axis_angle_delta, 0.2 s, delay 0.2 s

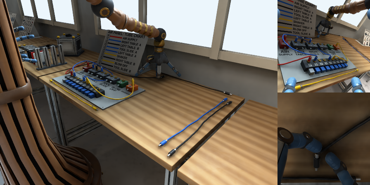R 742 -202 9, 0 0 -100, 70 71 0, 16, tips 0 -18 163, 146 0 158, 0 18 163, -146 0 157. L 123 297 244, 84 -55 1, -19 -26 95, 195, tips 0 110 179, 110 0 179, 0 -109 179, -109 0 179. Camera -220 -1006 505, 63 64 -44, 72 -70 0

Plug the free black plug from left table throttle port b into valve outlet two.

right position: 0.0 -0.1 -0.6; rotation: -0.01 -0.96 -0.29 0.1; thumb: 0.0 0.0 0.0; index: 0.0 0.0 0.0; middle: 0.0 0.0 0.0; ring: 0.1 0.0 0.0
left position: 0.0 0.0 0.0; thumb: 0.0 0.1 0.0; index: 0.0 0.0 0.0; middle: 0.0 0.0 0.0; ring: -0.1 0.0 0.0
